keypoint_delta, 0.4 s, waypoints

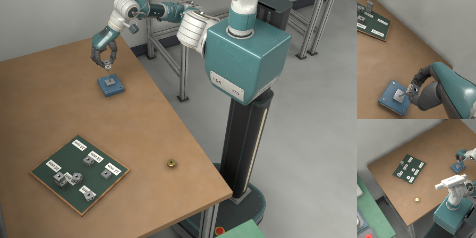R -259 848 1083, -2 100 -1, -88 -2 -48, 19, tips 15 29 124, 23 63 125, 7 63 125, -10 43 56, -22 41 51. Base. Camera 975, 1 73 68, 100 -1 0

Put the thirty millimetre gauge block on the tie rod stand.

R500536500488501493513501507t501516495i499491497m499492497r500500500l500500500
